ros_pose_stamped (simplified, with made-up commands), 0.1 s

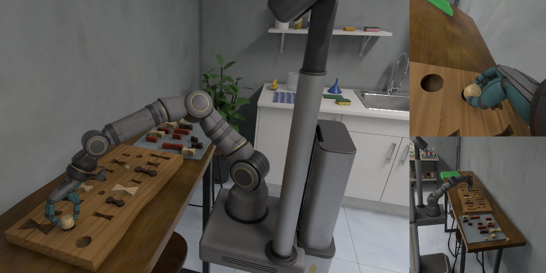R 507 308 64, -9 12 -99, 68 74 3, 25, tips 13 20 104, 20 58 105, 6 58 105. Base. Camera 1 746 580, 24 -87 -43, -96 -27 1
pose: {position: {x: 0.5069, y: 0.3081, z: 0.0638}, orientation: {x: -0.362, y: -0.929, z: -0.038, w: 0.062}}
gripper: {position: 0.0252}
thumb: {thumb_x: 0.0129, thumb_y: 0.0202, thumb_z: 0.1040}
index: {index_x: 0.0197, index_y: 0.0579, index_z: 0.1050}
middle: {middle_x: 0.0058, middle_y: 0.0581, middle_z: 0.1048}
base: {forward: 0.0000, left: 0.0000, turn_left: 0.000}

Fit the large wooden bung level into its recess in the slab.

pose: {position: {x: 0.5071, y: 0.3074, z: 0.0562}, orientation: {x: -0.362, y: -0.930, z: -0.038, w: 0.052}}
gripper: {position: 0.0102}
thumb: {thumb_x: 0.0139, thumb_y: 0.0352, thumb_z: 0.1000}
index: {index_x: 0.0188, index_y: 0.0507, index_z: 0.1031}
middle: {middle_x: 0.0055, middle_y: 0.0497, middle_z: 0.1018}
